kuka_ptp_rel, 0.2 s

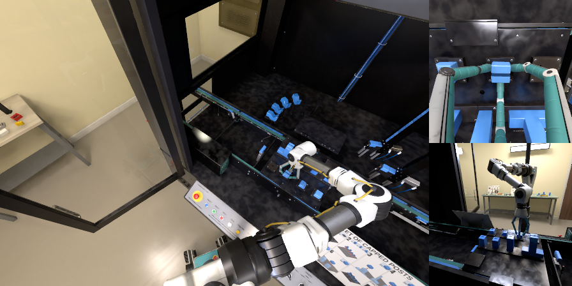R joints 15 94 -45 100 88 -60 7, 362 -647 185, 0 1 -100, 100 2 0, 35, tips 0 -25 198, 22 15 199, -18 10 198. Torso joints 513. Base. Camera 41 -37 1276, 54 -18 -82, -33 -94 -1

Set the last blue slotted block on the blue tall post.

PTP_REL {A1 -0.02, A2 0.13, A3 -0.03, A4 0.09, A5 0.08, A6 0.06, A7 0.01}
GRIP(20.6)
SET_index({index_x 0.9, index_y -1.0, index_z 0.6})
SET_middle({middle_x -0.7, middle_y 1.4, middle_z 0.2})
